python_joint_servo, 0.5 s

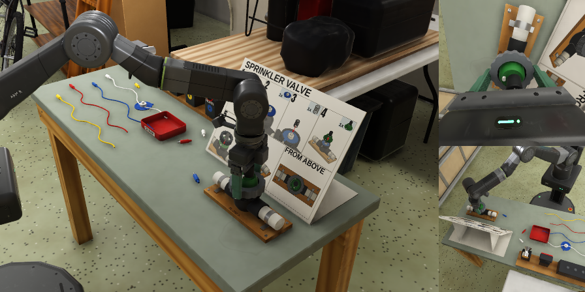R joints 26 69 31 0 79 -149, 689 -379 86, 0 0 -100, 84 54 0, 89. Torso joints 430. Camera 245 -1141 770, 36 75 -55, 90 -43 0
arm.servo_j([0.453, 1.212, 0.548, 0.001, 1.379, -2.599])
arm.gripper.move(0.089)
torso.move(0.430)

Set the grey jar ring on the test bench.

arm.servo_j([0.454, 1.205, 0.552, 0.002, 1.381, -2.785])
arm.gripper.move(0.080)
